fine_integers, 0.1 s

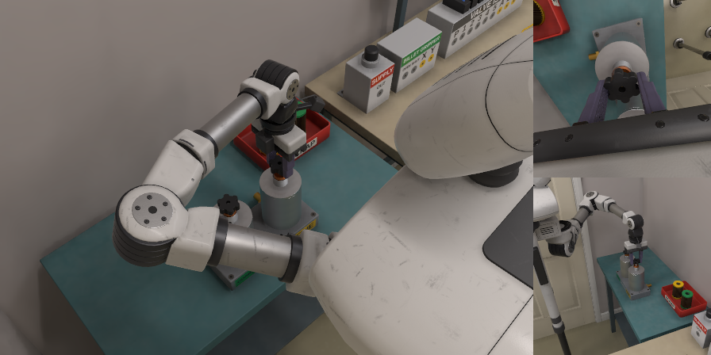R 590 -119 214, 0 0 -100, -100 8 0, 40. Base. Camera 63 400 1091, 46 -42 -78, -71 -70 -4
59003,-11894,21444,21266,-23072,32,4037,0,0,0

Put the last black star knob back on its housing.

59003,-11894,21044,21264,-23074,40,144,-3,0,0
